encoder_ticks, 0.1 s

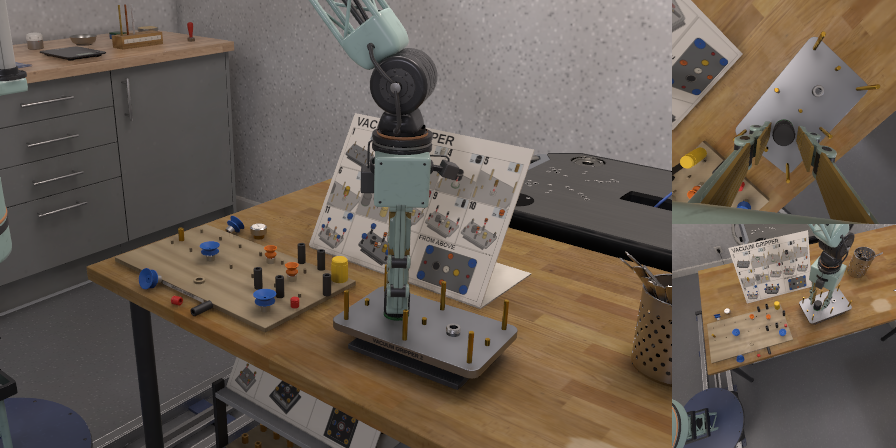R joints -23 64 78 0 38 -15, 884 370 95, 0 0 -100, 61 -79 0, 52. Torso joints 252. Base. Camera 1532 -523 650, -61 70 -37, 75 66 0
1782,2776,2932,2051,2484,1882,52,252,0,0,2048

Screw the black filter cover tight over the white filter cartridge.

1782,2777,2931,2050,2485,1644,52,252,0,0,2048
